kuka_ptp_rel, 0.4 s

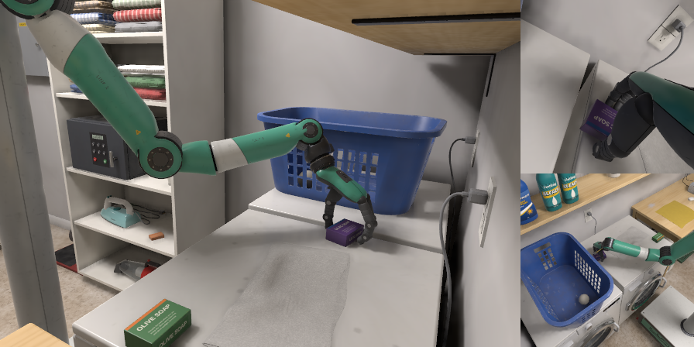R joints -39 28 75 -29 -80 52, 667 370 25, 0 0 -100, 97 -23 0, 80, tips 21 7 153, 30 108 154, 6 109 154. Camera 866 -482 425, -45 84 -29, 88 48 2

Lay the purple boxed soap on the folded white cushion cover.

GRIP(47.1)
SET_thumb({thumb_x 0.2, thumb_y 9.0, thumb_z 0.1})
SET_index({index_x -0.1, index_y -12.4, index_z 0.0})
SET_middle({middle_x 0.0, middle_y -13.5, middle_z 0.1})
